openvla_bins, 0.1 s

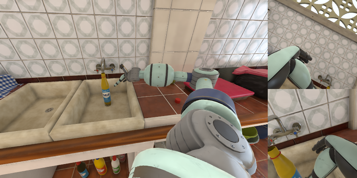R -111 -55 711, -72 45 53, 28 -50 82, 91, tips 15 -6 125, 21 100 126, 4 100 125, -13 100 122. L -456 3 164, 64 -16 76, 60 71 -36, 96, tips 15 12 123, 21 -106 124, 4 -106 125, -13 -107 122. Camera 1273, 1 -85 -52

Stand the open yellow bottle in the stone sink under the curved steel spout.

130 125 126 128 128 128 244 128 128 128 128 128 128 128 128 128 128 128 128 128 128 128 128 128 128 255 128 128 128 128 128 128 128 128 128 128 128 128
